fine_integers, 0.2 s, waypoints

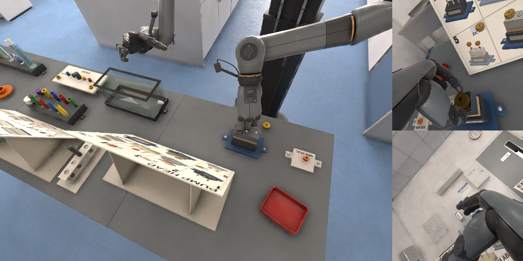R 472 -253 1078, 29 94 16, 84 -34 42, 96, tips 17 -13 122, 29 106 123, 6 107 125, -18 107 121. L 442 74 890, -1 0 -100, -81 -58 1, 17, tips 14 -23 123, 26 -70 125, 6 -44 70, -13 -40 62. Base. Camera 783 196 1420, -39 -37 -85, -58 81 -8
47196,-25281,107778,-11234,-12906,-18492,9600,1685,-1262,12196,2906,10596,12350,560,10688,12460,-1797,10679,12108,44212,7424,89037,27950,-14310,-183,1732,1355,-2335,12277,2566,-7038,12458,560,-4396,6997,-1321,-4032,6194,0,0,0

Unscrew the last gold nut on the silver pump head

47316,-25383,107687,-11246,-12889,-18489,9600,1683,-1259,12197,2905,10594,12350,560,10685,12460,-1797,10676,12109,44576,7409,89111,23656,-20658,-63,1293,1718,-2671,12378,2566,-6635,12505,560,-4399,7459,-1322,-4034,6656,-7,7,2
